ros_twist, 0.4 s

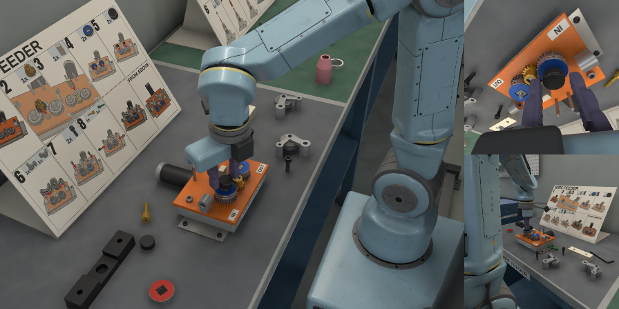R 343 195 92, 0 0 -100, 49 87 0, 31. Camera 63 773 698, 33 -68 -66, -91 -41 -3

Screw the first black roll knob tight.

twist: {linear: {x: 0.005, y: 0.003, z: -0.011}, angular: {x: -0.01, y: 0.00, z: 0.35}}
gripper: {position: 0.015}
